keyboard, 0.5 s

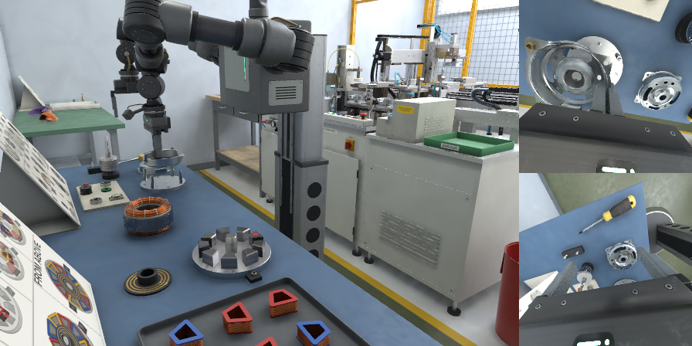R -468 190 1377, 0 100 0, 91 0 42, 110. L -327 288 1152, 0 100 0, -51 0 86, 4. Base. Camera 390, 0 30 96, 100 1 0

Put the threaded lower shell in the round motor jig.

L> a10 f33 w17 x3
